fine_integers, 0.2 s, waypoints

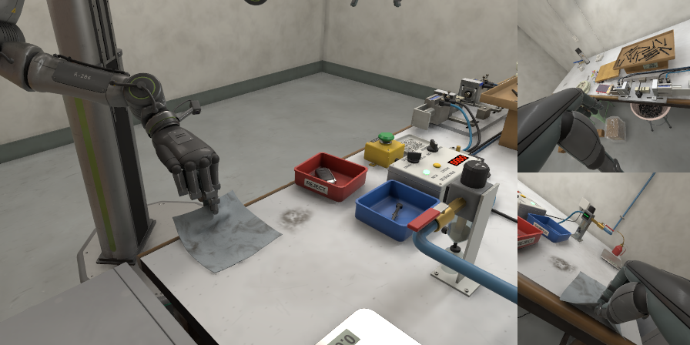R 321 -530 44, 22 -22 -95, 67 -68 31, 0, tips 18 46 149, 20 63 150, 7 53 77, -12 51 68, -26 49 62. L 729 266 303, 0 0 -100, -100 0 0, 114, tips 18 13 147, 25 -124 148, 5 -124 149, -15 -125 145, -33 -123 122. Camera 469 -1178 487, -7 87 -49, 100 8 -1
32098,-52968,4395,26355,10848,1743,0,1771,4629,14933,2007,6266,14994,741,5271,7659,-1161,5054,6811,-2585,4926,6198,72863,26574,30282,22214,-22209,-29,11420,1789,1259,14701,2510,-12408,14843,479,-12449,14910,-1495,-12533,14464,-3345,-12295,12239

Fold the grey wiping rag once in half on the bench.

33208,-53943,5294,28105,11637,650,0,1880,5706,14617,2087,5404,14711,740,5273,7651,-1170,5073,6783,-2547,4927,6197,72875,26561,30276,22213,-22210,-45,11420,1789,1259,14701,2510,-12408,14843,479,-12449,14910,-1495,-12533,14464,-3345,-12295,12239
